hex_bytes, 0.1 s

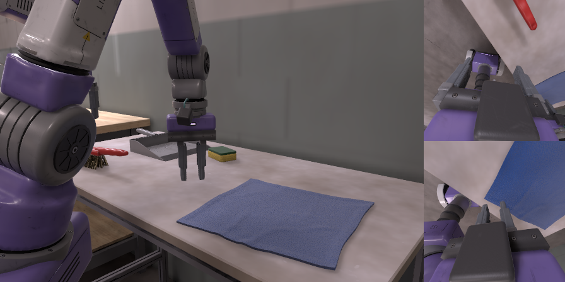R -43 219 680, 1 100 0, 99 -1 13, 26. L -365 125 903, 0 100 0, 100 0 2, 94. Camera 323, 0 22 98, 100 1 0

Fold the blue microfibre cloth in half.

7CD78F9067F68067BDB90800800800800800800000
